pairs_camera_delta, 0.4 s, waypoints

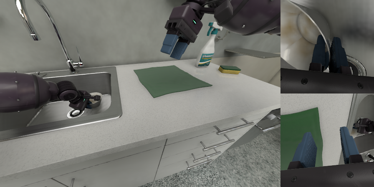R 102 -135 305, -37 86 36, -79 -9 -61, 42. L -309 72 560, 7 48 87, -17 87 -47, 11. Camera 1158, 0 -81 -58

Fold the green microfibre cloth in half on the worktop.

R: position x=+0 y=-1 z=+0 | L: position x=+0 y=+1 z=+0 rotation rx=-0.7 ry=+0.2 rz=-0.2 grip=+27
